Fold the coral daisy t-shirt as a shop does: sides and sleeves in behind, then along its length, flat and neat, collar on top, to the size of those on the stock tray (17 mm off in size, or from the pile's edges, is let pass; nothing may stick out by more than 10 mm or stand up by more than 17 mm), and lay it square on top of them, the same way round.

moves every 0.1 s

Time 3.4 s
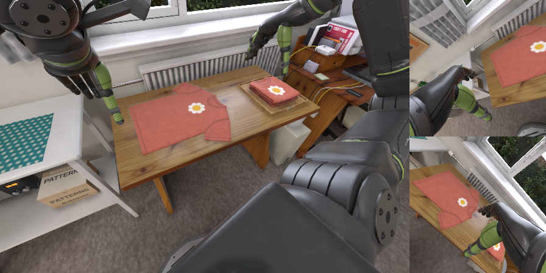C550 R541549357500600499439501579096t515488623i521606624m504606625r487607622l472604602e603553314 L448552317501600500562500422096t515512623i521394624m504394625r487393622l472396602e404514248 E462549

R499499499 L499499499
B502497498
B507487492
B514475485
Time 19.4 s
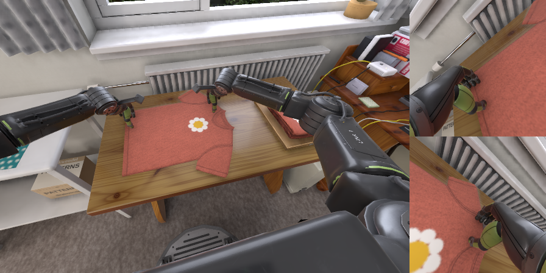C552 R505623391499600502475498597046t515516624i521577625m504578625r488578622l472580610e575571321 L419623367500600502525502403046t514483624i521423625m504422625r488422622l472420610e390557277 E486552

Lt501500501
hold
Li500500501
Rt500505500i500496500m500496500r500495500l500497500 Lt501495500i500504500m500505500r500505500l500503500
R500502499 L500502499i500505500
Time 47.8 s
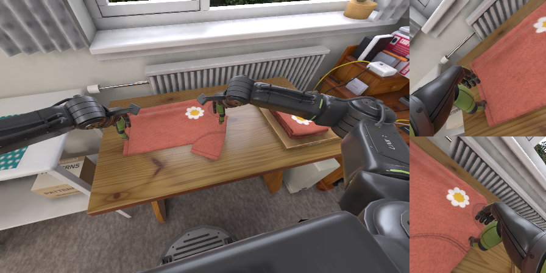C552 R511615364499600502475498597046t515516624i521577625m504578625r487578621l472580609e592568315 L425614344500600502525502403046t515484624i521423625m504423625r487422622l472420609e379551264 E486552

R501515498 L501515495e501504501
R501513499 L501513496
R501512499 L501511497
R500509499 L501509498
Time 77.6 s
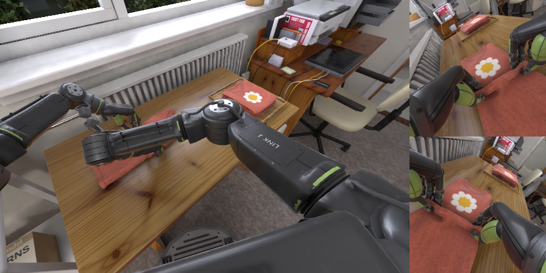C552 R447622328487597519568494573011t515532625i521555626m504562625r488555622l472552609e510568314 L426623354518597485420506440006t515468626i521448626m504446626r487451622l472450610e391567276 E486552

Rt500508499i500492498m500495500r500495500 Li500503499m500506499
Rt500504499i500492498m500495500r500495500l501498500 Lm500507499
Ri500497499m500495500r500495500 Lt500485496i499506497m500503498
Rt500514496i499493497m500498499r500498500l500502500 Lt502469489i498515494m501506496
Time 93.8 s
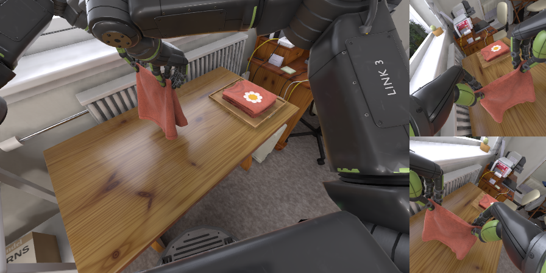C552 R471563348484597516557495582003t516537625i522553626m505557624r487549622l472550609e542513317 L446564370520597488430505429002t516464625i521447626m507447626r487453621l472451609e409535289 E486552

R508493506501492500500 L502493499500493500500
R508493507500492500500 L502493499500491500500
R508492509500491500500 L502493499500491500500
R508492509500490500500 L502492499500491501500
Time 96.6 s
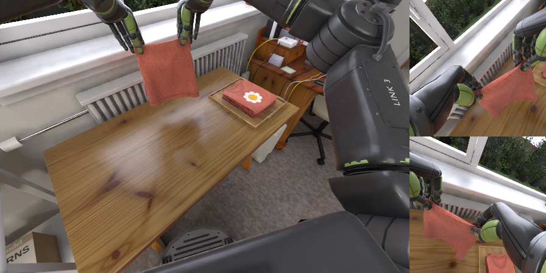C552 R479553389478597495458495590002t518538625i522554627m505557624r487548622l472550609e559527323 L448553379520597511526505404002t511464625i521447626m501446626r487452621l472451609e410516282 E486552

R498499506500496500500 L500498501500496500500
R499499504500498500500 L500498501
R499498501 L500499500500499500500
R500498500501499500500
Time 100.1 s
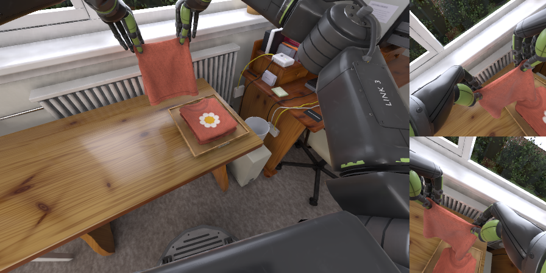C552 R478553391478597494453495588002t519538625i522554627m505556624r487548622l472550609e554528322 L447553380520597511530505405002t510464624i521447626m501446627r487452621l472451609e409516282 E486552

B506442521
B505446520
B504450518
B504456516
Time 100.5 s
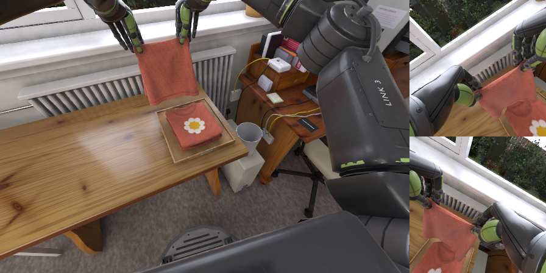C552 R478553391478597494453495588002t519538625i522554627m505556624r487548622l472550609e554528322 L447553380520597511530505405002t510464624i521447626m501446627r487452621l472451609e409516282 E486552

R499498498500500500500 B504462514
Ri497471486 B503468512
B502475509
B502481507
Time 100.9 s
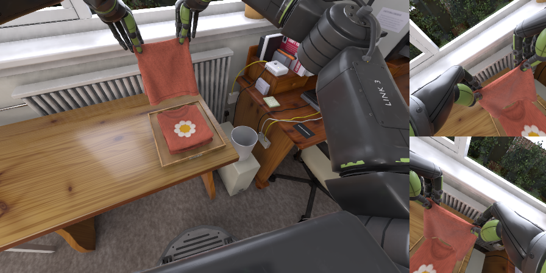C553 R477553391478597494453495588001t519539625i521555627m505556624r487548622l472550609e555528323 L447553380520597511530505405002t510464624i521447626m501446627r487452621l472451609e410516282 E486552

B501488505
Rt503543475i497470485m500490496r500498500l500499500
hold
hold
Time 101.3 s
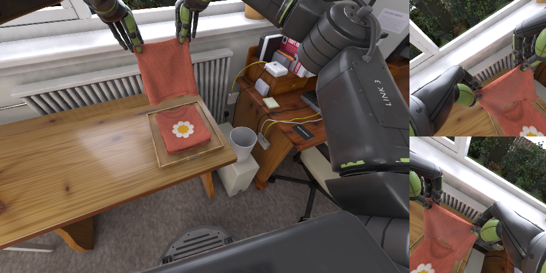C552 R478553391478597494453495588001t519539625i521555627m504555624r487547622l472549609e556528324 L447553380520597512530505405002t510464624i521447626m501446627r487452621l472451609e411515282 E486552

hold
Rt502543474
hold
hold
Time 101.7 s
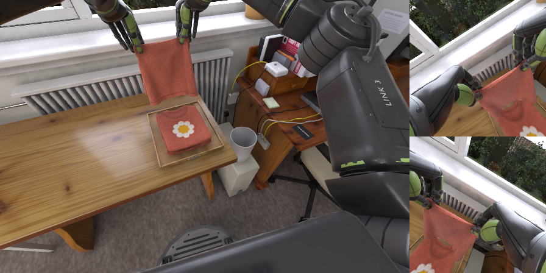C552 R478553391478597494453495588001t519539625i521555627m504555624r487547622l472549609e556528324 L448553380520597511530505405002t510464624i521447626m501446627r487452621l472451609e412515282 E486552

hold
hold
hold
hold
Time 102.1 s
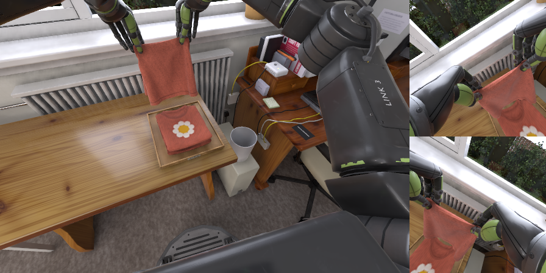C552 R478553391478597494453495588001t519539625i521555627m504555624r487547622l472549609e556528324 L448553380520597511530505405002t510464624i521447626m501446627r487452621l472451609e412515282 E486552

hold
hold
hold
hold
hold
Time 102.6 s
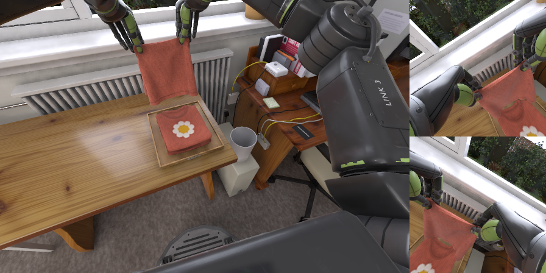C552 R478553391478597494453495588001t519539625i521555627m504555624r487547622l472549609e556528324 L448553380520597511530505405002t510464624i521447626m501446627r487452621l472451609e412515282 E486552

R499501501 L499501501
R498504503 L498504503501499500500
R498506504501500500500 L498506504
R498507504 L497507503
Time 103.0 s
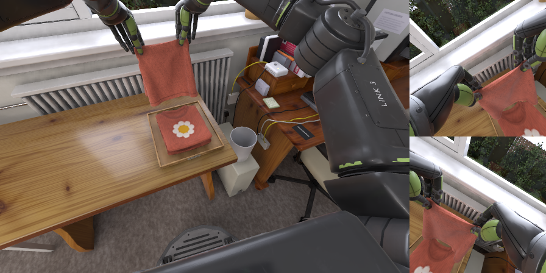C552 R477555393478597495453494588001t519539625i521555627m504555624r487547622l472549609e555529324 L447555382520597512531506405002t510464624i521447626m501446627r487452621l472451609e412517283 E486552

R498508503 L498508503501500501500
R498509503501500501500 L497509503
R498509503 L498510503501500500500
R498510502501500500500 L498510503501500500500
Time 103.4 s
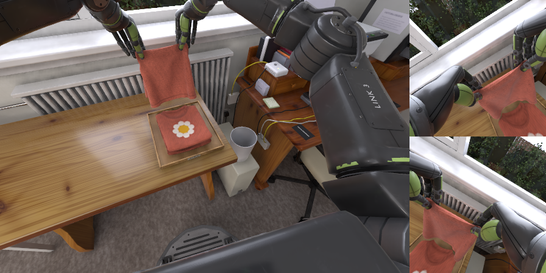C552 R476560395477597496453493588001t519539625i521555627m504555624r487547622l472549609e554532325 L446560384519597514531507405002t510464624i521447626m501446627r487452621l472451609e412519284 E486552

R498511501502500500500 L498511501501500500500
R499512500 L499512500502500500500
R501514499501500501500 L500514499502500501500
R502515497501500501500 L501515497
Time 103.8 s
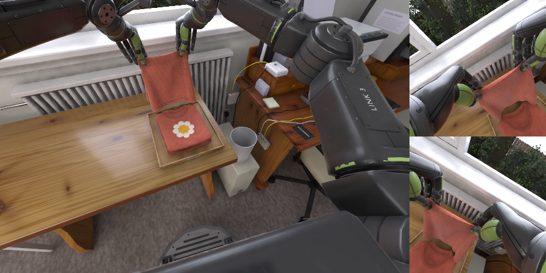C552 R475565395476597497453491588001t519539625i521555627m504555624r487547622l472549609e556535326 L445565385519597515530509405002t510464624i521447626m501446627r487452621l472451609e410522284 E486552

R503514495501500501500 L501513495501499500500e497501499
R502511493501500501500 L502510493502499500500
R504506491502500501500 L503505490502500501500
R505502487 L504503487502500501500
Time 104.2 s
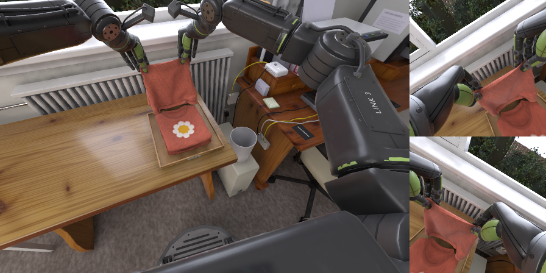C552 R477571392475597500454488588001t519539625i521555627m504555624r487547622l472549609e562538325 L447571381518597517530511405002t510463624i521447626m501446627r487452621l472451609e408521283 E486552

R506501484502500501500e517497497 L506501484502500501500
R507500482502500501500 L506500482502500501500
R507500481502500501500 L506500481502500500500
R506501481 L506501482502500500500
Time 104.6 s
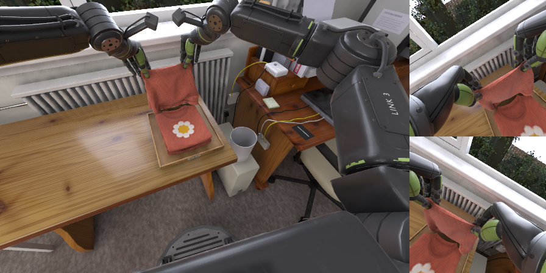C552 R480572385473596503454485587001t519539625i521555627m504556624r487547622l472549609e570537324 L449571374517596520530515406002t510463624i521447626m501446627r487452621l472451609e404519279 E486552

R506502483501500501500 L506502483502500501500
R506502485502500501500 L506502485502500501500e498494495
R506503486 L505502486502500501500
R505503486502500500500m501490495 L505503486502500500500
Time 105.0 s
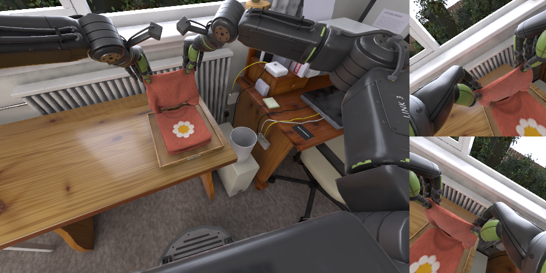C552 R482573379472596505454482587001t519539625i521555627m504556624r487547622l472549609e577538322 L452573368516596523530518406002t510463624i521447626m501446627r487452621l472451609e402516277 E486552

R505504486 L504504486502500500500
R505504487501500501500 L504504487
R504504488501499501500 L504503489501500501500
R504504490502499501500 L504503490502500501500
